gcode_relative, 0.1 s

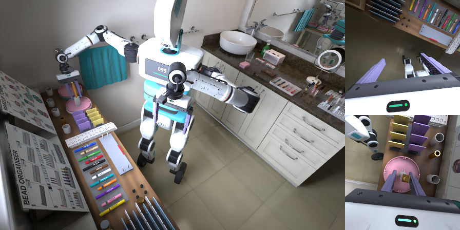R 237 -572 91, 15 31 -94, 89 -45 0, 43. L 407 168 353, 0 0 -100, 0 -100 0, 128. Base. Camera 965 352 961, -70 -22 -68, -40 91 10

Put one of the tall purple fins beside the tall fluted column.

T1 G91 G1 X0.0 Y-0.1 Z22.1
